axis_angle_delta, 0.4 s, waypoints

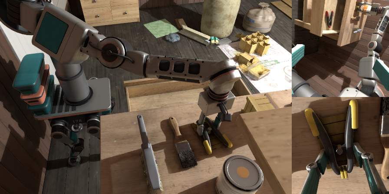R 643 -640 190, 0 0 -100, -99 -17 0, 57. L 441 110 469, 0 -85 -53, 0 -53 85, 144. Camera 365 -1098 884, 7 69 -72, 99 -15 -4

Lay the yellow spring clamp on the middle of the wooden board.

right position: 0.1 0.0 -0.4; rotation: -0.12 -0.03 0.99 0.7; gripper: 4.9
left position: 0.0 0.0 0.0; rotation: 0.45 0.41 0.79 0.1
